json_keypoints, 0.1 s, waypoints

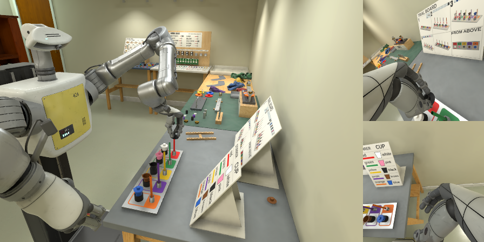R 460 -367 221, -26 65 -72, 84 -21 -50, 47, tips 13 19 135, 26 83 135, 7 83 136, -11 44 71. L 533 115 163, 1 1 -100, -50 -87 -1, 6, tips 16 -37 134, 27 -65 136, 7 -54 133, -11 -46 61. Base. Camera 748 -661 579, -21 89 -40, 97 24 1
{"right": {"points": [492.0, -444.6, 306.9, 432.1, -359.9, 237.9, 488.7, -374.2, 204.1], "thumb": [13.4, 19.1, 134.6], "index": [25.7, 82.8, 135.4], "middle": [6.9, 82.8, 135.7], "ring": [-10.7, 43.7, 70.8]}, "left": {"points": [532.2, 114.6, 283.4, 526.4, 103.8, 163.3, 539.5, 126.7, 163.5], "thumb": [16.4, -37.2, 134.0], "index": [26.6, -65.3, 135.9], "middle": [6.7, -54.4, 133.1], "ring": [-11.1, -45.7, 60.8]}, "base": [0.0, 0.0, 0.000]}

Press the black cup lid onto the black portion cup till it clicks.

{"right": {"points": [491.3, -443.7, 307.6, 431.9, -358.7, 238.2, 488.7, -373.6, 204.4], "thumb": [13.8, 18.9, 134.7], "index": [25.7, 82.5, 135.4], "middle": [6.9, 82.4, 135.7], "ring": [-10.7, 43.7, 70.9]}, "left": {"points": [486.6, 50.2, 269.8, 481.9, 41.5, 149.8, 491.6, 58.9, 149.8], "thumb": [17.0, -47.0, 131.2], "index": [24.9, -57.9, 133.6], "middle": [6.6, -54.8, 133.0]}, "base": [0.0, 0.4, 0.000]}
